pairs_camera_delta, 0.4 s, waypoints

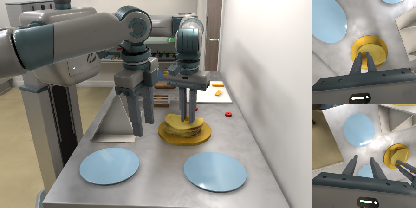R -32 55 686, 7 87 49, 46 -47 76, 50. L 107 47 881, 5 89 45, -89 -17 43, 18. Camera 478, -2 -91 -41

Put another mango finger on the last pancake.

R: position x=+0 y=+0 z=+0 | L: position x=+1 y=+5 z=+2 grip=-5
